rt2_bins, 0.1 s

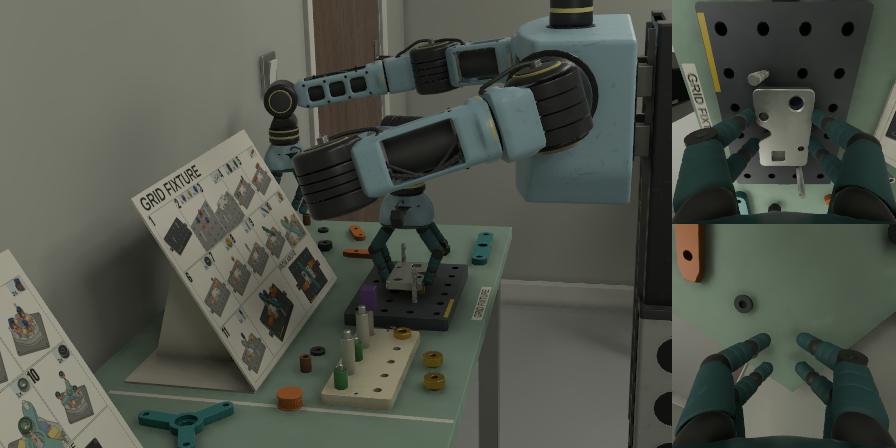R 604 -334 47, 0 0 -100, 74 67 0, 26, tips 19 -21 131, 19 21 131, -19 21 131, -19 -21 131. L 298 0 48, 0 0 -100, 100 -1 0, 52, tips 19 34 131, 19 -35 131, -19 -35 131, -19 34 131. Base. Camera 17 1439 596, 25 -92 -30, -97 -25 -5

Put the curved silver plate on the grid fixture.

0 128 128 128 128 128 128 195 128 128 128 128 128 128 128 128 128 128 128 128 128 128 128 128 128 128 170 128 128 128 128 128 128 128 128 128 128 128 128 128 128 128
